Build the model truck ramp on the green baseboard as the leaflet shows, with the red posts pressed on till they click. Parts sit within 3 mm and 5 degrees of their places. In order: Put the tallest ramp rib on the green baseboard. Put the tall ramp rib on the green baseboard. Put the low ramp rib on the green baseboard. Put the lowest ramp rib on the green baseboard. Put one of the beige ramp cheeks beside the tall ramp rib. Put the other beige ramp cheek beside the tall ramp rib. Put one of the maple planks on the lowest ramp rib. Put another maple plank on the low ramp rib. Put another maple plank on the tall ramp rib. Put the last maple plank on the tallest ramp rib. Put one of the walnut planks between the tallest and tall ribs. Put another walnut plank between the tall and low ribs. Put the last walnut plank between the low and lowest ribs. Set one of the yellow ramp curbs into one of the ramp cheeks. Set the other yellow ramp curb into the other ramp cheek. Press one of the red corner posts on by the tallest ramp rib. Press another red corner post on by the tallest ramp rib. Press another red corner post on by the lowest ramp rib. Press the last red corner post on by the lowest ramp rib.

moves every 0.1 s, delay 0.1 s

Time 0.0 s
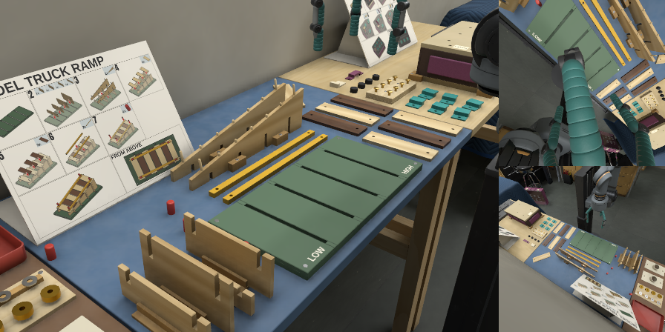C529 R548560472500600500424500565128e594473436

hold
B501500497
B503500489
B506500479
B509500468
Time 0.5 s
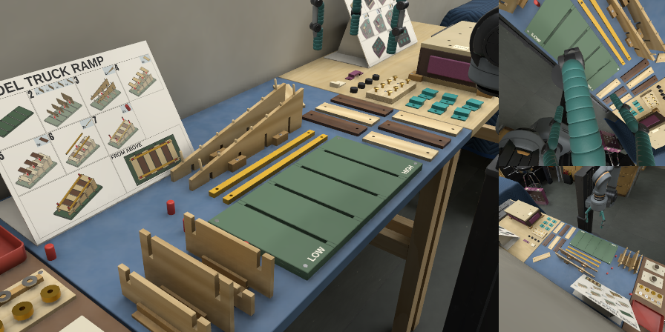C529 R548560474500600500426500567128e593473437

B513501459
B516501450
B518501442
B519503435
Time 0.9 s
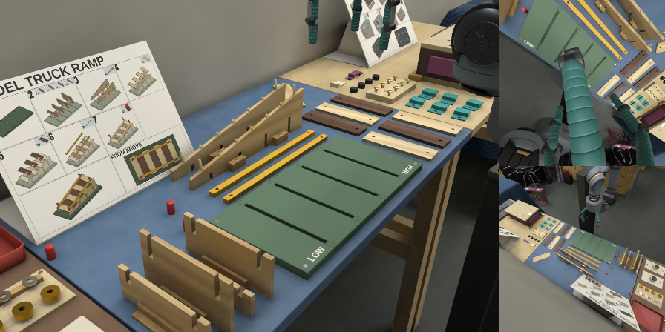C529 R548560484500600500437500578128e587473440

B521504429
B523505426
B524507424
B524509422
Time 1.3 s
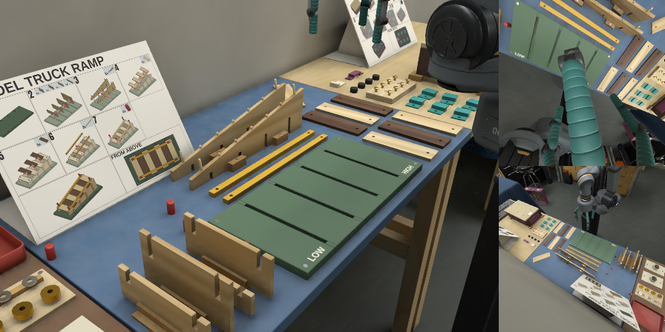C529 R552560496500600499456501590128e580473445

B522510422
B521511423
B520512427
B518512432
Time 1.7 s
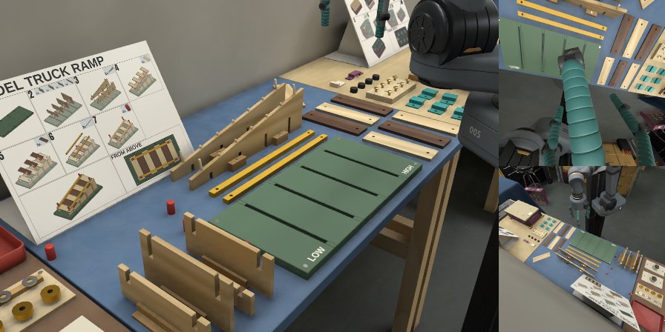C529 R560560505500600499476501597128e577473448

B515511438
B513511444
B511510452
B508508461
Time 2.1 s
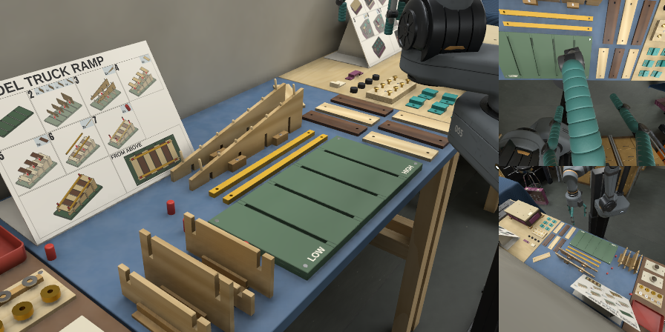C529 R570560511500600499495501600128e575473452

B505506472
B503504482
hold
hold
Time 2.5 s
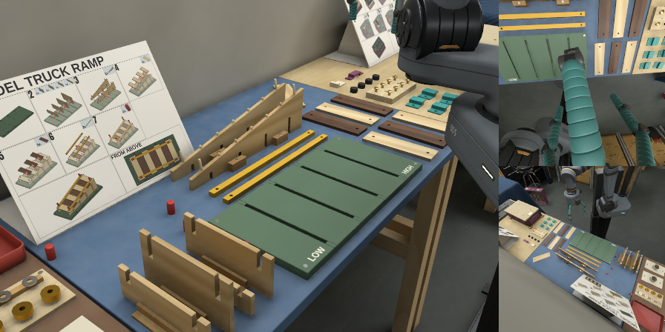C529 R573560512500600500501500600128e575473453

hold
hold
hold
hold
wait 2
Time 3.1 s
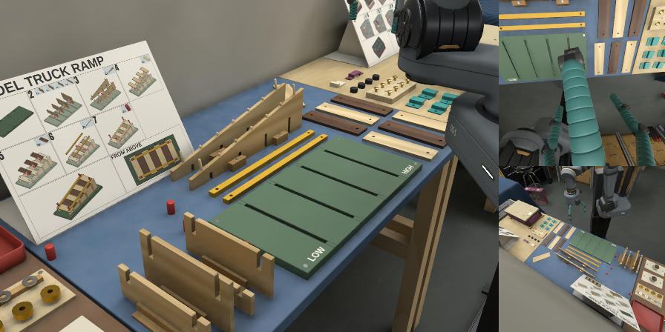C529 R573560512500600500501500600128e575473453

R491504488500505500460
R481509476500510500460
R473512466500514500460
R470514462500516500460
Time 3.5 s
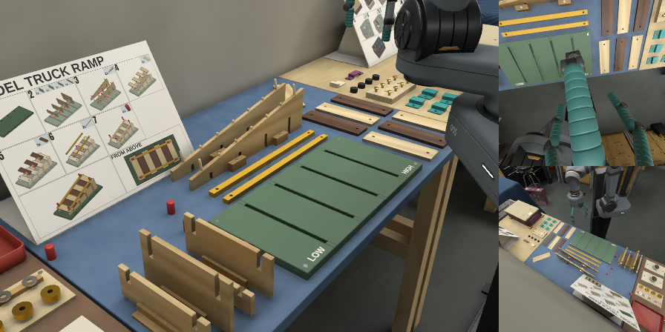C529 R568563505500600500512500599116e574473449

R469514462500516500460
R469514461500516500460
R469514461500516500460
R469514461499516501460
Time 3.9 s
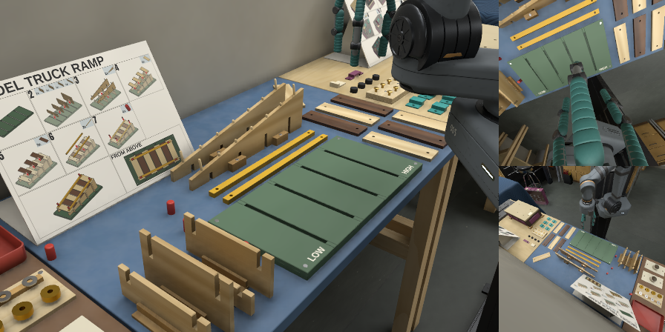C529 R553569488501600500536500593080e570473436

R470514462499516501460
R470514463500517501467
R469513462500517501500
R469513461500516501500
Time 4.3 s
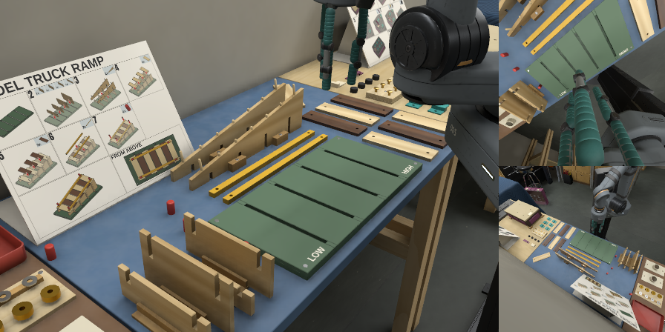C529 R538576469500600500561500580040e567473426

R469514461500516501500
R469514461499517501500
R469513462499517501500
R469513463500517501500
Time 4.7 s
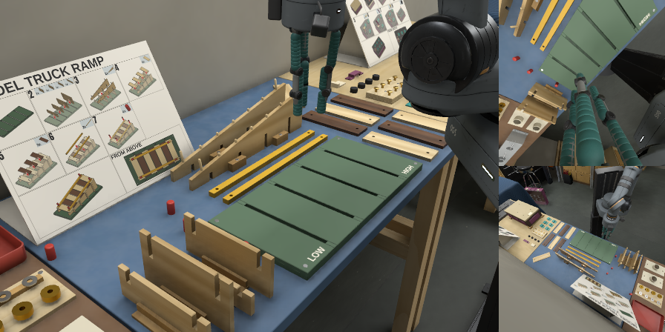C529 R525582454501600500576500565034e563473422

R469514462500517501500
R469514462500516501500
R468513462500516501500
R468513463499517502500
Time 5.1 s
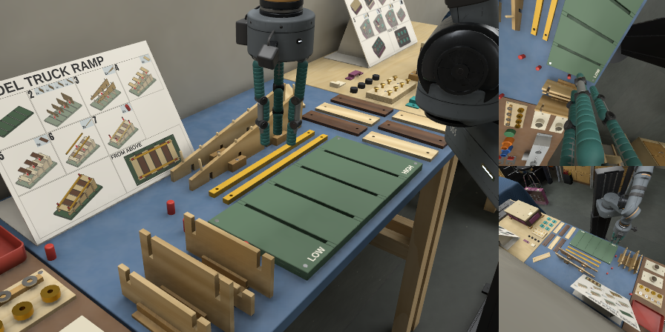C529 R510589436501600501591499541034e551477416

R468513462499517502500
R468513462500517501500
R467514462500516501500
R467514462499516501500
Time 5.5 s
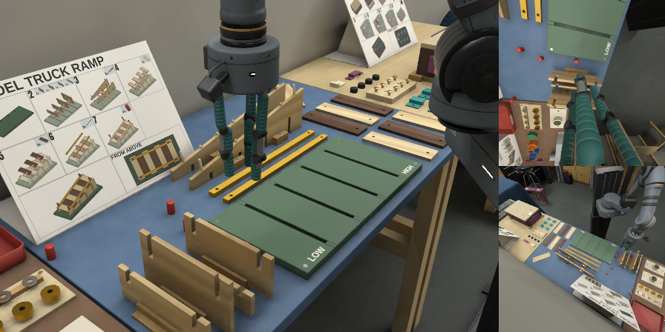C529 R496595419501600501599499516034e540483409

R468513463499517502500
R468513463500517502500
R469513464500516501500
R472513468500514501500
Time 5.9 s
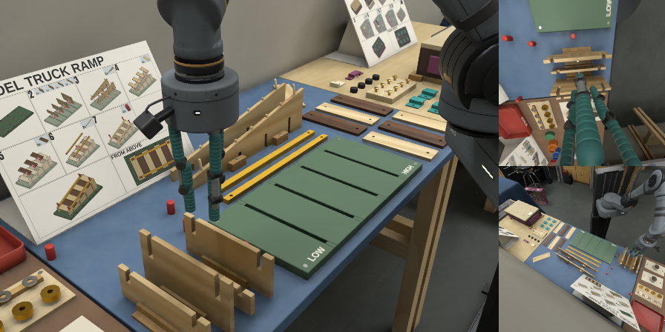C529 R484601404501600501600499494034e531489403

R480514479499510501500
R489513490499505502500
R495508497
hold
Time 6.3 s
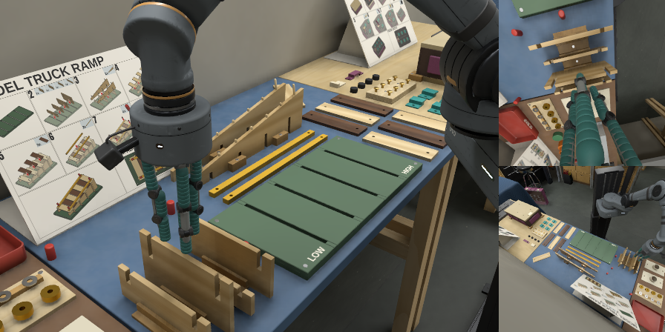C529 R476607396500600500598500482034e524496397

hold
R500499501500500500500
R500500501
hold
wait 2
